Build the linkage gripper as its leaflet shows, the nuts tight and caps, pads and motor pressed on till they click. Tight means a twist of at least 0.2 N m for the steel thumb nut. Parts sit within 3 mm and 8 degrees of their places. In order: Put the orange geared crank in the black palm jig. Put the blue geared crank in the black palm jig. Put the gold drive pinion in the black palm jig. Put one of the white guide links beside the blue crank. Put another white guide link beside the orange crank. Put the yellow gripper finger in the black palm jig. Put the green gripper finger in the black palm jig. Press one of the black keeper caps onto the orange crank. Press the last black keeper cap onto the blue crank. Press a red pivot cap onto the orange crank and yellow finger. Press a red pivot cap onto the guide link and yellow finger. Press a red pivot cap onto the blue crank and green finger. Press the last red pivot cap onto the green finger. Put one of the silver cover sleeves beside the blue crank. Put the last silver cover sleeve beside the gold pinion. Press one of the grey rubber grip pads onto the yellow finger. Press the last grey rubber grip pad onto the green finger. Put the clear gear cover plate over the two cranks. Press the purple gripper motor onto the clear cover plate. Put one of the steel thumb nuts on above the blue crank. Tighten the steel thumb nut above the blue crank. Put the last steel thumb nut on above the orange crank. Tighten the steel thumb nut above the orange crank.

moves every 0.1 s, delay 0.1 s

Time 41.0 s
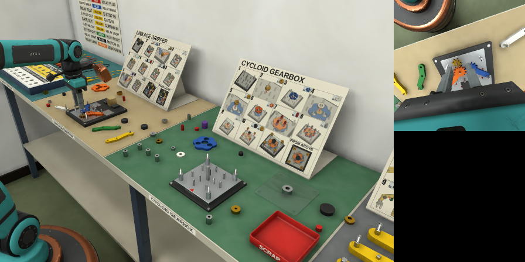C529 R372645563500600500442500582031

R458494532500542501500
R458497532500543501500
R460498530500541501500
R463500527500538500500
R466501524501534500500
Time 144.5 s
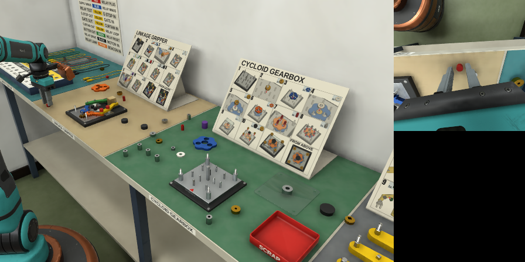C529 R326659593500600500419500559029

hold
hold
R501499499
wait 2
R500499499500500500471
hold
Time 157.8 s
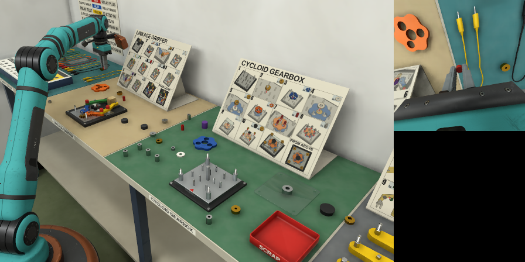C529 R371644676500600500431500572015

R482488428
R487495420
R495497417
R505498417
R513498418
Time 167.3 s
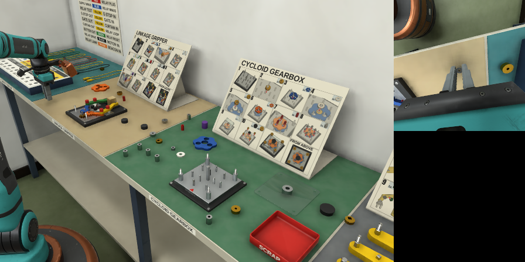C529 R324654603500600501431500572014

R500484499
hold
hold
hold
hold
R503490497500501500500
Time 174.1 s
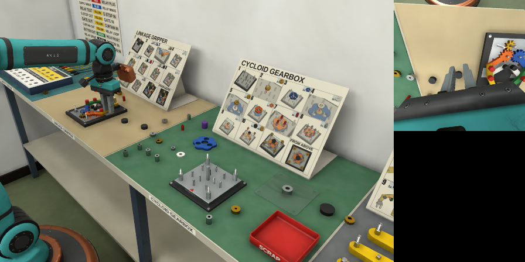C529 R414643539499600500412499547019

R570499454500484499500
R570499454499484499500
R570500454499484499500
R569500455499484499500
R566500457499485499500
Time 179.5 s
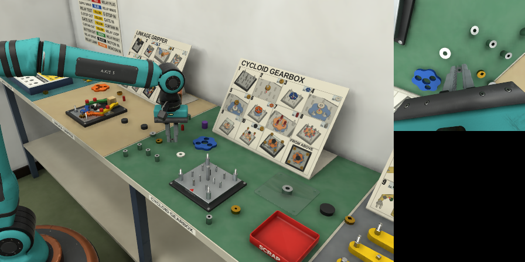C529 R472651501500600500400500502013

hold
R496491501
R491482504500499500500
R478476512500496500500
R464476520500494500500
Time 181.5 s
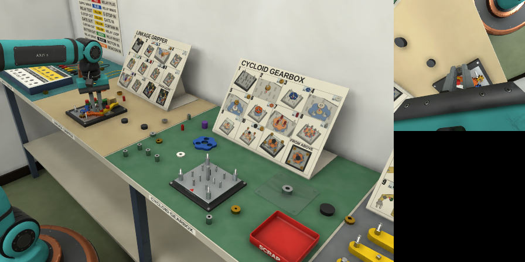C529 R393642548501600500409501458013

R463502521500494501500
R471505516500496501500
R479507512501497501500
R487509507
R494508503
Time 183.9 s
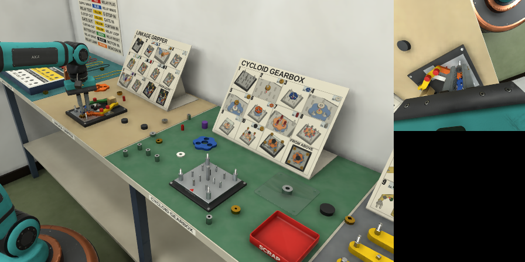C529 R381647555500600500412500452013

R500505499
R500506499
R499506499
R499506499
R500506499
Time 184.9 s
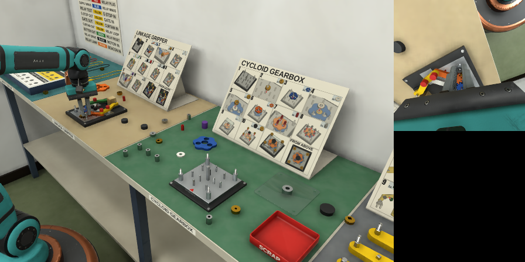C529 R381653555500600500412500452013

R499506499
R500506499
R500506499
R500506499
R500505499
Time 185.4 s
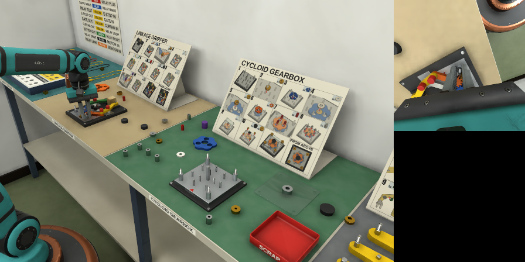C529 R381656555500600500412500452013

hold
hold
hold
R500500499500500500515
R500500499500500500505
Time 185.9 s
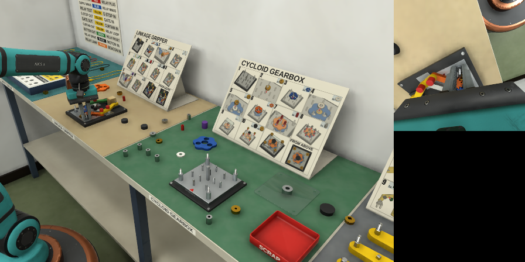C529 R381657554500600500412500452026

R499498500
R499493500
R499486499
R500478499
R502471499
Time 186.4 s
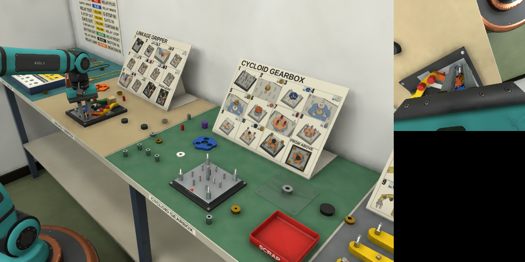C529 R381653555500600500412500452018

R513469499
R528471499
R547479499
R561487499
R566494498
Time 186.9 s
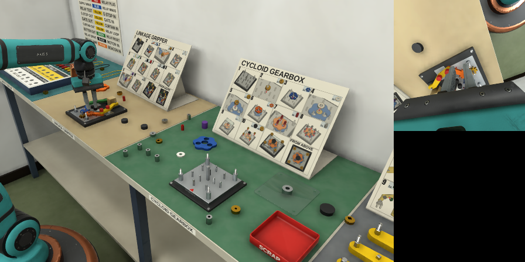C529 R393643554499600501412500452018

R565499498499500499500
R557502498
R548506498
R535511498
R523514498
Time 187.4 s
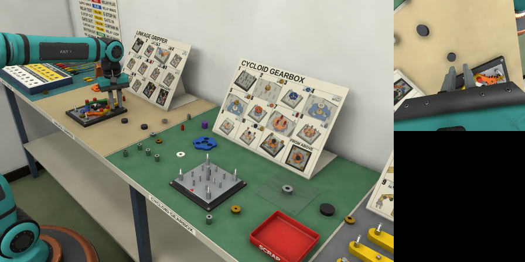C529 R416645554499600500412499452018

R512514499
R505511500
R501508499
R500505499
hold
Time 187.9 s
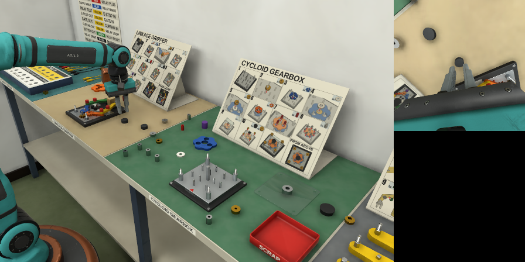C529 R420650553500600500412500452018

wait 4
R499499500
hold
hold
R499500500500500500521
R499503500
R499508500
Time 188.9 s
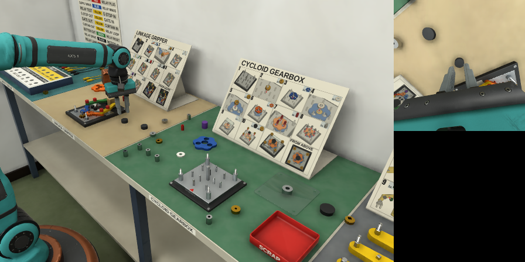C529 R420650554500600500412500452039

R499512500
R499517500
R499520500
R499519500
R499515500
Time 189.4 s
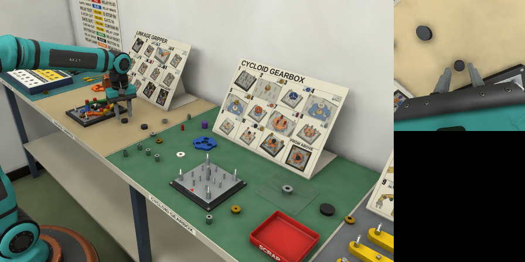C529 R419657554500600500412500452039

R499509500
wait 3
R500499499
hold
hold
R499499499500500500460
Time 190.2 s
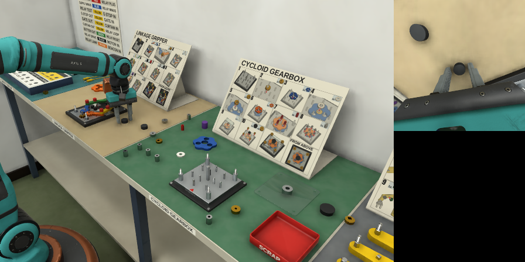C529 R420660554500600500412500452039

hold
hold
hold
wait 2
R499495499
R499487499
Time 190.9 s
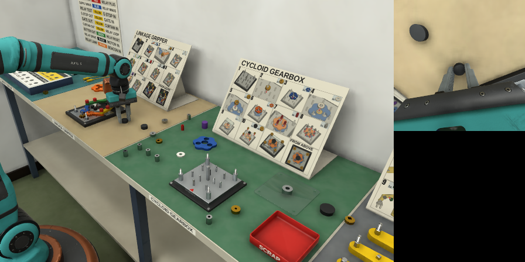C529 R419660554500600500412500452026

R499480500
R500476500
R500478500
R500482499
R499488499
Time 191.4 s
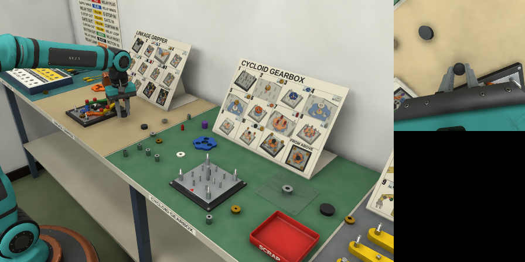C529 R419652554500600500412500452026

hold
hold
hold
hold
R499491501
R497484505501499500500
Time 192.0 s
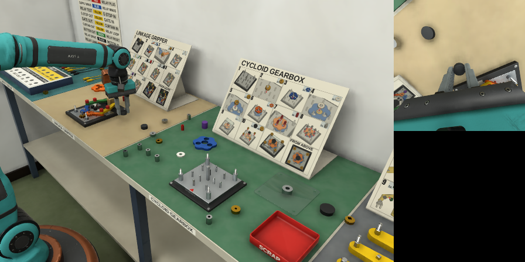C529 R419650554500600500412500452026

R491477516501497500500
R484477528500495500500
R478481540500493500500
R476488546500492500500
R475494546500492500500
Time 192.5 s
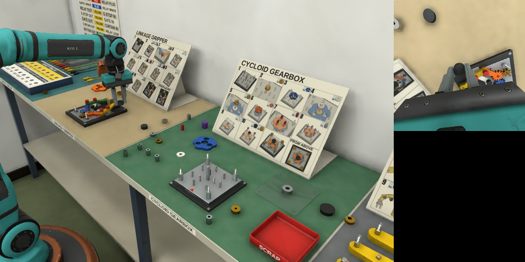C529 R414642566500600500416500446026

R477498543500493500500
R479501538501494500500
R482503532501494501500
R487507524
R491510516500497501500
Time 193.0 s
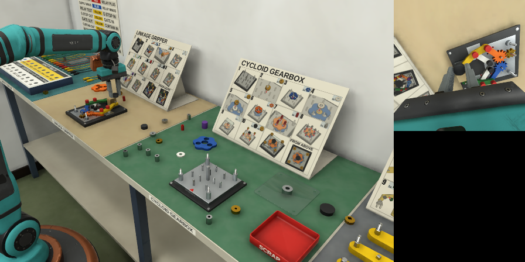C529 R406643582500600500421500439026

R495510509
R497509503
R499507500
R500505499
R500503499
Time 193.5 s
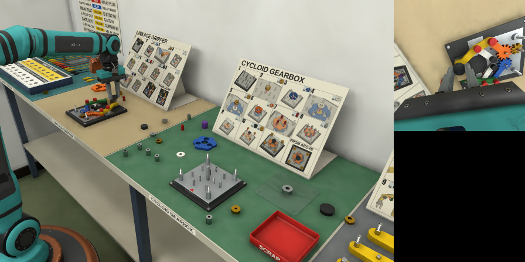C529 R405647584500600500422500438026

hold
R499500499
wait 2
R500501500
R500503500
R500505499
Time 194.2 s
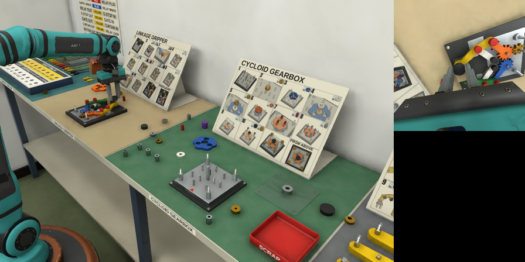C529 R405648584500600500422500438026

R499505499
R499505499
R499506499
R500506499
R500506499
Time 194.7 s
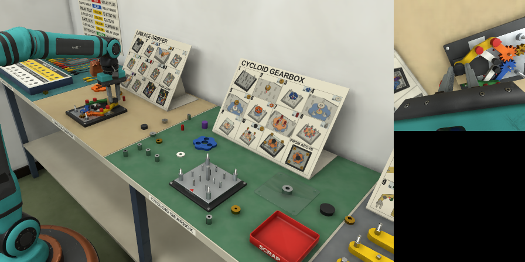C529 R404651584500600500422500438026

R500505499
R499504499
hold
R499503499
R499502499
R499499499
R499498499
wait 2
R500498499
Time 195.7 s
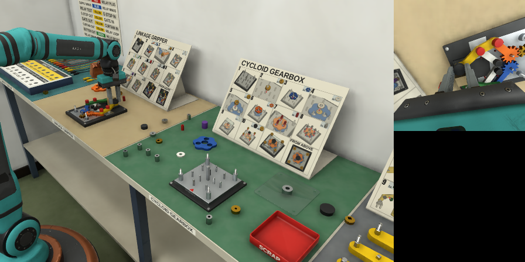C529 R404652584500600500422500438026

hold
hold
R500498499
hold
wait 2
R500499499500500499514
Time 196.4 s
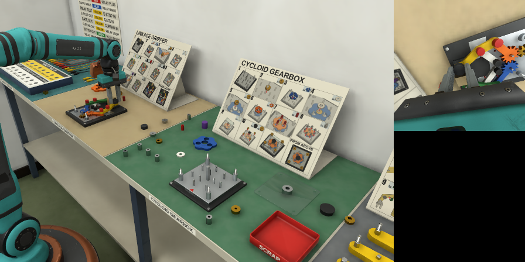C529 R405652584500600500422500438026

R500499499500500499505
hold
hold
R500498500
R500492499
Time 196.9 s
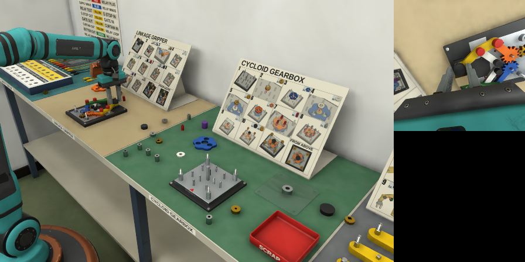C529 R405652584500600500422500438031

R500485498
R506478491
R514476483
R527479469
R537485456
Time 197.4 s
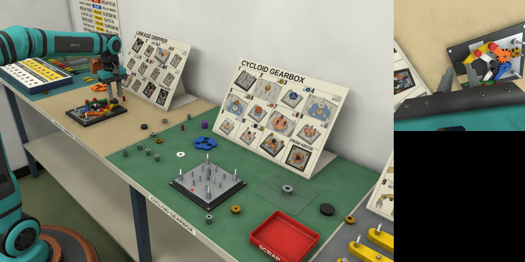C529 R409644579500600500422500438031

R545492447
R548496443500500500500
R547499445
R545499448
R540500452
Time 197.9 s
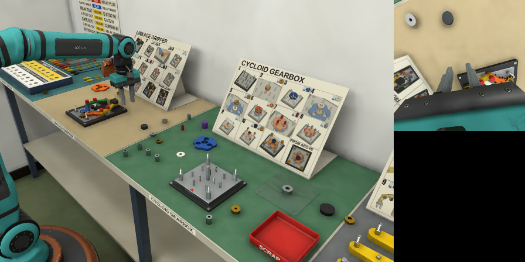C529 R427643558500600501422500438031

R536501457
R531504463
R526506468
R519510477
R513513484
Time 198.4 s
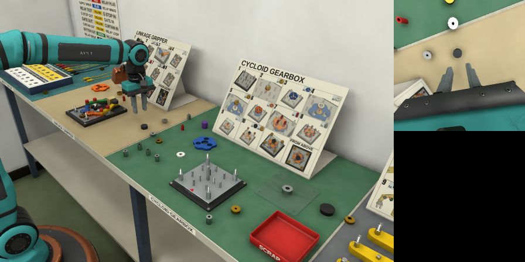C529 R440645543500600500422500438031

R506514492
R502512496
R500507498
R500504499
hold
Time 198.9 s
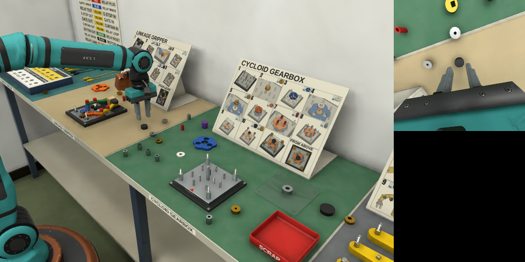C529 R442649540500600500422500438031

hold
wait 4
R498499500
hold
hold
hold
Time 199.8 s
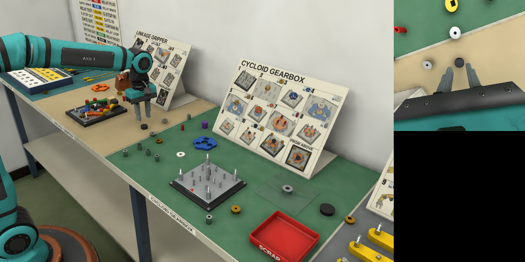C529 R442650541500600500422500438031

R498506500500500500509
R498513501
R498520501
R498522501
R499519500
R499515500
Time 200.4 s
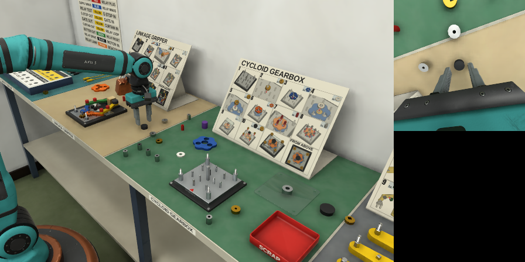C529 R441656541500600500422500438040

R499509499
R499505500
hold
hold
hold
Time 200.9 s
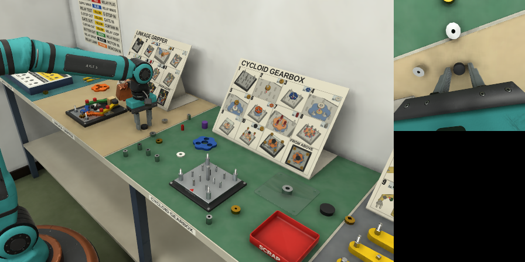C529 R441660541500600500422500438040

hold
R499499499500500500460
hold
hold
hold
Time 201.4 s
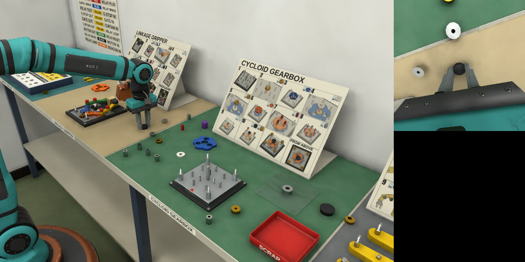C529 R441660541500600500422500438026

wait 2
R499494499
R499487499
R499480500
R499476500
R499477500
R499482499
